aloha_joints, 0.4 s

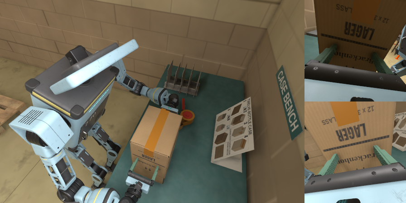R joints 35 17 -4 97 106 -83 -71, 458 -117 211, 2 100 0, 100 -2 0, 101. L joints 37 32 -12 94 122 -79 -78, 453 168 211, -1 -100 -1, -100 1 1, 101. Torso joints 446. Base. Camera 595 -479 1070, -23 66 -72, 93 36 4
[0.645, 0.559, -0.201, 1.638, 2.123, -1.381, -1.353, 0.92, 0.619, 0.295, -0.069, 1.686, 1.856, -1.455, -1.242, 0.92, 0.446, 0.000, 0.000, 0.000]

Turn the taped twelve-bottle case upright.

[0.655, 0.567, -0.205, 1.694, 2.118, -1.335, -1.298, 0.91, 0.640, 0.292, -0.083, 1.726, 1.854, -1.447, -1.188, 0.91, 0.446, 0.000, 0.000, 0.000]
